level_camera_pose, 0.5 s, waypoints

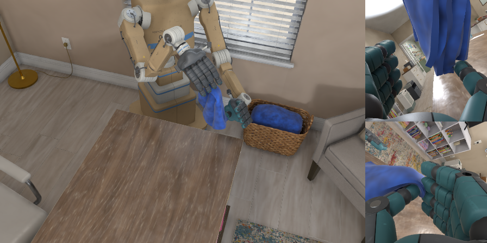R 117 992 1130, 58 53 -62, 1 -77 -64, 0, tips 0 -25 177, 43 2 183, 14 2 183, -14 2 183, -43 1 183. L 228 1235 1151, -39 -34 -86, -82 55 15, 105, tips 0 67 180, 43 -64 184, 14 -64 184, -14 -64 184, -43 -64 184. Camera 2145, 0 73 68, 100 0 0
R529748532558553438501423436000t500500500i500500500m500500500r500500500l500500500 L557809538461466414418555515105t500500500i500500500m500500500r500500500l500500500

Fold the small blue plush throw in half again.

Rt500517494i500491496m500491496r500491496l500492496 L556807536461466414418555515106t500501500
